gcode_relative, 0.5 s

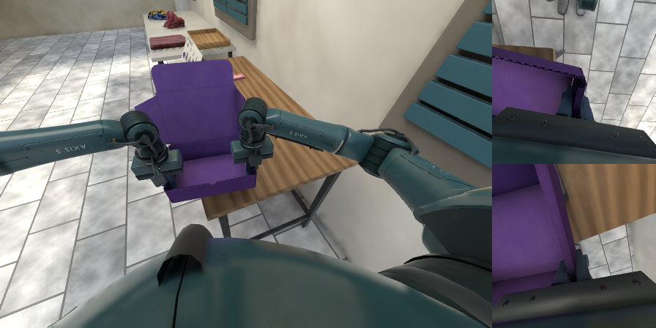R 448 -125 918, 0 0 -100, -1 -100 0, 9. L 452 120 921, 0 0 -100, 2 100 0, 9. Base. Head -14 49. Camera 105 -20 1363, 64 -16 -75, -25 -97 0

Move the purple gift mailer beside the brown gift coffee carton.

T1 G91 G1 X0.0 Y0.0 Z0.0 A0.0 B0.0 C0.0 S0.0
T2 G91 G1 X0.4 Y0.3 Z0.1 A0.0 B0.0 C0.0 S4.3
M100 (base) 33.8 77.9 -5.2
